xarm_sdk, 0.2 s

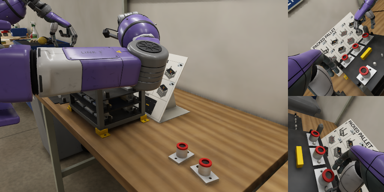R 551 89 216, -2 3 -100, 69 73 1, 45, tips 14 17 125, 24 77 126, 6 76 125, -10 42 59. L 399 372 307, 0 0 -100, -96 29 -1, 50, tips 15 -14 124, 23 -79 126, 6 -79 125, -10 -41 66. Base. Camera 44 -641 451, 58 73 -36, 78 -62 0
right.set_servo_cartesian([550.5, 89.4, 215.5, 179.3, -2.2, 136.7])
right.set_gripper_position(395)
right.move_thumb(14.3, 17.0, 124.6)
right.move_index(23.9, 77.4, 125.6)
right.move_middle(6.0, 75.9, 124.9)
right.move_ring(-9.9, 41.8, 59.1)
left.set_servo_cartesian([398.6, 371.5, 306.6, -179.7, -0.1, -107.1])
left.set_gripper_position(441)
left.move_thumb(14.6, -14.4, 124.4)
left.move_index(23.4, -79.1, 125.7)
left.move_middle(5.8, -79.2, 125.2)
left.move_ring(-9.7, -40.7, 65.8)
base.move(0.0, 0.0, 0.0)

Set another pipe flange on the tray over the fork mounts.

right.set_servo_cartesian([534.8, 42.4, 226.1, 179.6, -2.0, 129.4])
right.set_gripper_position(478)
right.move_thumb(14.8, 12.5, 124.6)
right.move_index(23.9, 81.2, 125.5)
right.move_middle(6.0, 80.3, 125.3)
right.move_ring(-9.9, 40.9, 64.5)
left.set_servo_cartesian([398.3, 370.8, 306.4, -179.7, -0.1, -107.1])
left.move_thumb(14.7, -14.9, 124.4)
left.move_index(23.1, -78.5, 125.7)
left.move_middle(5.8, -78.6, 125.1)
left.move_ring(-9.7, -40.6, 65.9)
base.move(0.0, 0.1, 0.0)
